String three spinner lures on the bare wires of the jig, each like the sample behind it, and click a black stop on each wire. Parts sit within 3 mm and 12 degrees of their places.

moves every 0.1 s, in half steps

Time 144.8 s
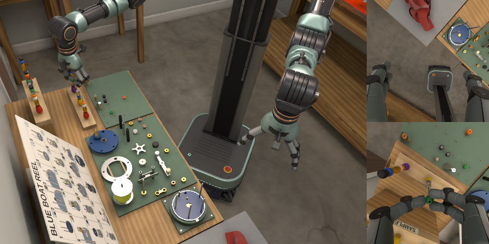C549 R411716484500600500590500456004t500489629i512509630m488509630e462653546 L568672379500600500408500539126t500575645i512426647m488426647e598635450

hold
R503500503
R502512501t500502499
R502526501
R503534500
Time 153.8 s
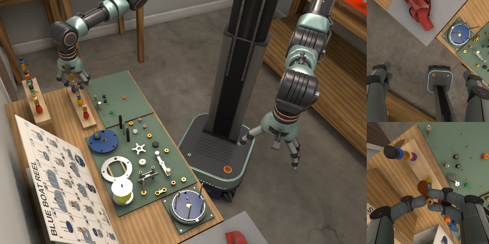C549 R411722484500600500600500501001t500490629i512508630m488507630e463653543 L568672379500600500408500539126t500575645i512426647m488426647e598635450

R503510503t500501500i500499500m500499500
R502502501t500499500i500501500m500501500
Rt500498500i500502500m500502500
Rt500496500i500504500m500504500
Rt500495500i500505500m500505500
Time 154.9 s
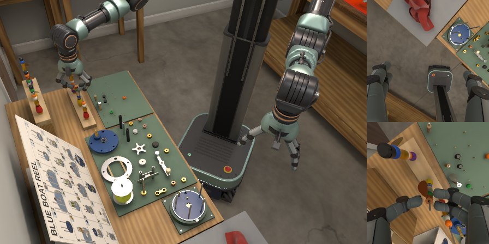C549 R411724484500600500600500501017t500483629i512516631m488517630e464653543 L568672379500600500408500539126t500575645i512426647m488426647e598635450

R504484511
R504474522
R511480533500502500500
R523496538500506500500
R548512539500514500500
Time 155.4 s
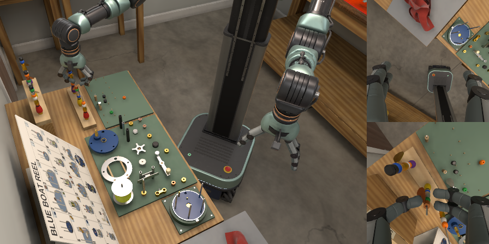C549 R413721489500600500600500499017t500483629i512516631m488517630e463655552 L568672379500600500408500539126t500575645i512426647m488426647e598635450

R575524533500520500500
R590534528500524500500
R597536523500526500500
R596536520498524499500
R595538519498524499500
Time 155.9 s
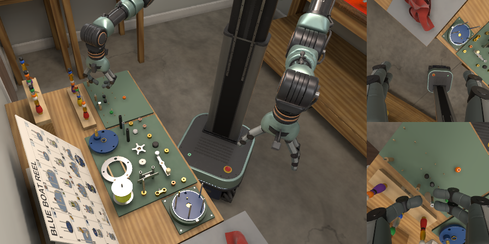C549 R435729496499600500598501479017t500483629i512516631m488517630e473663566 L568672379500600500408500539126t500575645i512426647m488426647e598635450

R586536520500524500500
R578530517501524498500
R560522513501524498500
R543514508500524500500
R524506505
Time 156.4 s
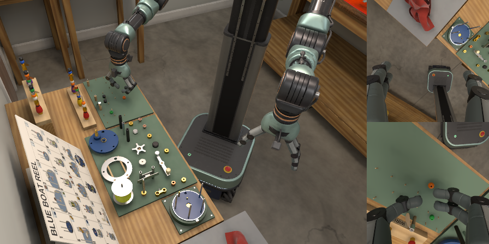C549 R452737500500600500591500458017t500483629i512516631m488517630e485668572 L568672379500600500408500539126t500575645i512426647m488426647e598635450

R507502504498504499500
hold
hold
hold
hold
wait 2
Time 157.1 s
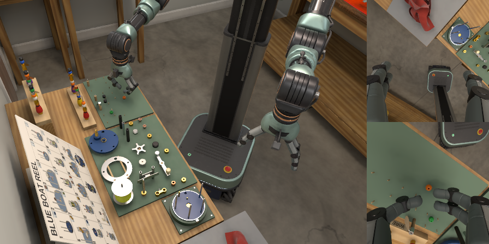C549 R453738500500600500590500456017t500483629i512516631m488517630e485668573 L568672379500600500408500539126t500575645i512426647m488426647e598635450

hold
R500518503
R500538503
R502548501
R503546500
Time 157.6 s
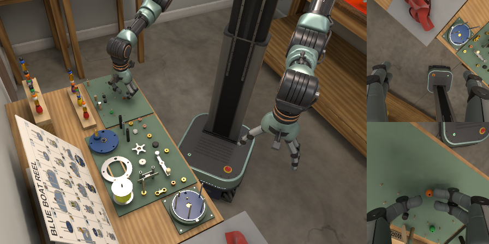C549 R453746500501600500590499456017t500483629i512516631m488517630e487669571 L568672379500600500408500539126t500575645i512426647m488426647e598635450

R503536500
R503524500
R502510501
hold
R500498503
Rt500506500i500495500m500496500
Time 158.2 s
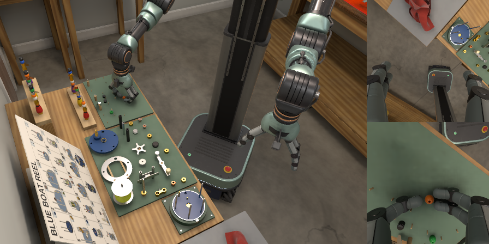C549 R453750500500600500590500456017t500483629i512516631m488517630e489670568 L568672379500600500408500539126t500575645i512426647m488426647e598635450

hold
Ri500495500m500496500
Rt500504500i500495500m500495500
Ri500495500
Rt500498500i500499500m500500501
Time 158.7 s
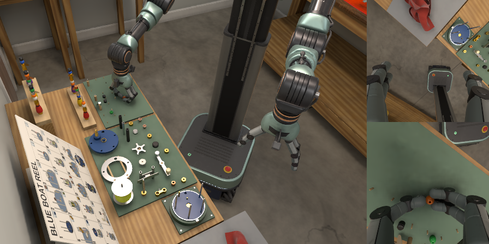C549 R453750500500600500590500456006t500489630i512510631m488512631e489670568 L568672379500600500408500539126t500575645i512426647m488426647e598635450

Rt500500499i500499499m500500499
Rt500502498i500499498m500499498
hold
Ri500498499m500497499
hold
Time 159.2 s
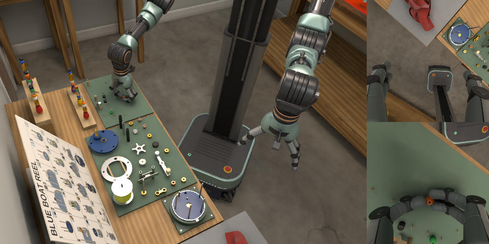C549 R453750500500600500590500456006t500488629i512510630m488512630e489670569 L568672379500600500408500539126t500575645i512426647m488426647e598635450

Rt500502499
hold
R502488501
R500470500
R487452497
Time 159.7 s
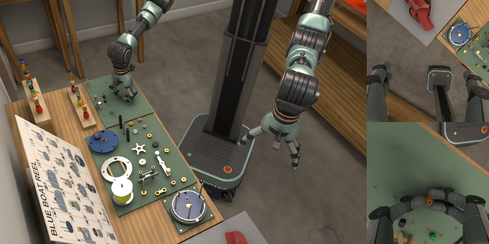C549 R453748500500600500590500456005t500488629i512509630m488511630e488670569 L568672379500600500408500539126t500575645i512426647m488426647e598635450

R467438490
R446432480
R433432473
R424434471
R421434471
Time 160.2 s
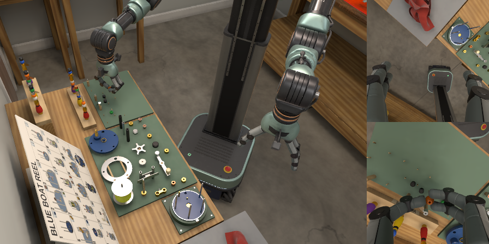C549 R438731495500600500590500456005t500488629i512509630m488511630e476664565 L568672379500600500408500539126t500575645i512426647m488426647e598635450

R423434473502502501500
R426434473
R426440473
R430448474
R437462477
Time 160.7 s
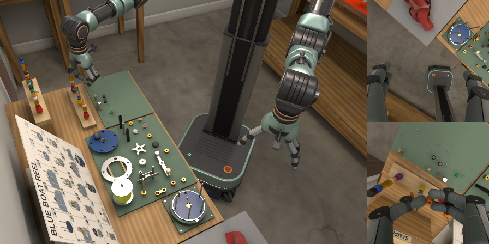C549 R418716487500600500589500455005t500488629i512509630m488511630e464656552 L568672379500600500408500539126t500575645i512426647m488426647e598635450

R455482485
R472492489
R490498496
hold
R503498503
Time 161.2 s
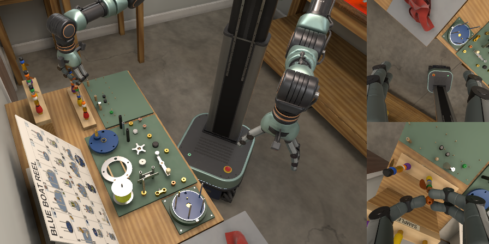C549 R411714484500600500589500455005t500488629i512509630m488511630e462652546 L568672379500600500408500539126t500575645i512426647m488426647e598635450

hold
hold
R504500501
R504502501
R503504503
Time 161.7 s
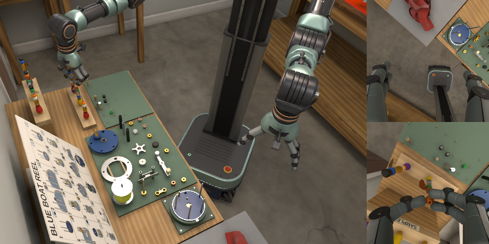C549 R411715484500600500589500455005t500488629i512509630m488511630e462653546 L568672379500600500408500539126t500575645i512426647m488426647e598635450

R503504503
R503506503
R503508503
hold
hold
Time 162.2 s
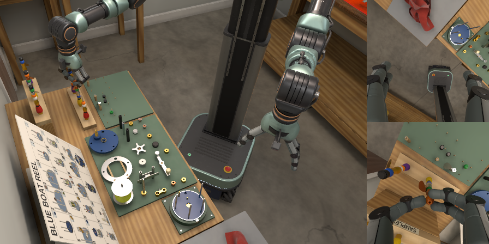C549 R411717484500600500589500455005t500488629i512509630m488511630e462653546 L568672379500600500408500539126t500575645i512426647m488426647e598635450

hold
hold
hold
R503496503
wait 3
R503506503
R503514503
R503514503
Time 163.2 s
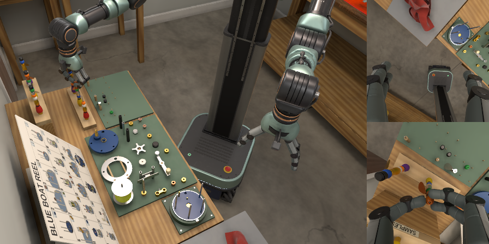C549 R411719485500600500589500455005t500488629i512509630m488511630e463653546 L568672379500600500408500539126t500575645i512426647m488426647e598635450

R503510500i500499500
Rt500501500i500500501m500499500
Rt500499500i500501500m500501500
R503498503t500498500i500502500m500502500
R503498503t500496500i500504500m500504500
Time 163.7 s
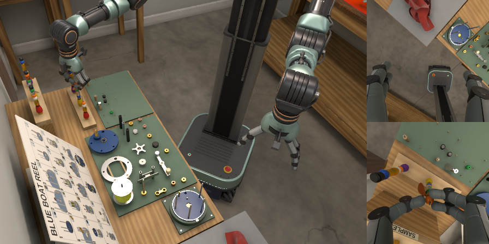C549 R411720485500600500589500455008t500487629i512510630m488513630e463653545 L568672379500600500408500539126t500575645i512426647m488426647e598635450

Rt500496500i500505500m500504500
hold
Rt500498500i500504500
hold
hold
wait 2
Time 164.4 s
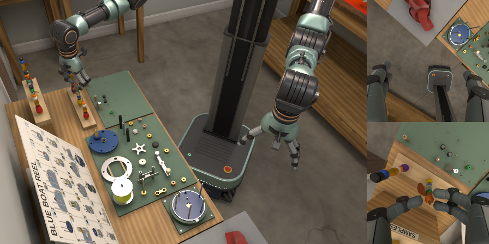C549 R411720485500600500589500455016t500483629i512516631m488516630e463653545 L568672379500600500408500539126t500575645i512426647m488426647e598635450

R508486512
R514476523500502500500
R521478537500514500500
R526490541498530499500
R529506531498546499500
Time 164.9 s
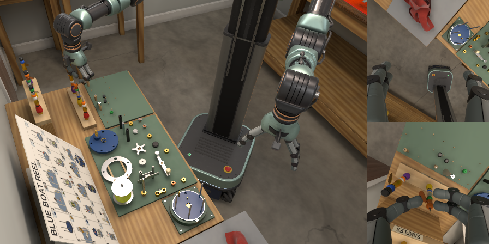C549 R415717491500600500584500446016t500483629i512516631m488516630e462655555 L568672379500600500408500539126t500575645i512426647m488426647e598635450

R531516516500554500500
R530524502500556500500
R529526494500556500500
R529526488500556500500
R525526487500556500500
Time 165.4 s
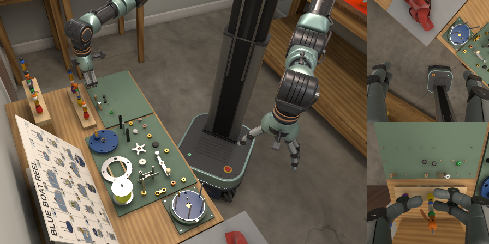C549 R422723491500600500548500412016t500483629i512516631m488516630e467658557 L568672379500600500408500539126t500575645i512426647m488426647e598635450

R523526486498556499500
R523526486500556500500
R524528484500556500500
R523528483500556500500
R523526483499558502500
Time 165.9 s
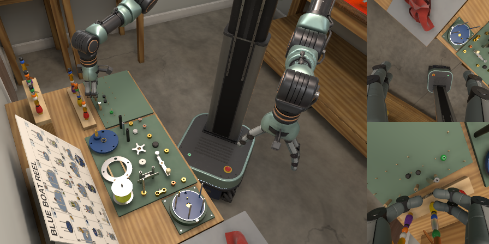C549 R427731487500600500499500400016t500483629i512516631m488516630e472662552 L568672379500600500408500539126t500575645i512426647m488426647e598635450

R524526484499558502500
R524526484500556500500
R520522486500552500500
R512512492500534500500
hold
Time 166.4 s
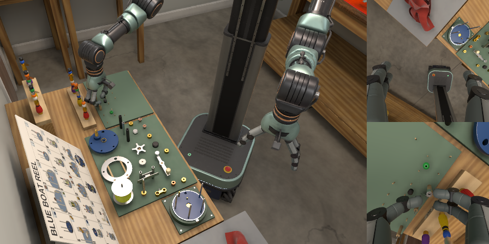C549 R432737483500600500455500411016t500483629i512516631m488516630e476664548 L568672379500600500408500539126t500575645i512426647m488426647e598635450

hold
hold
R502512501
R503528500
R503530500
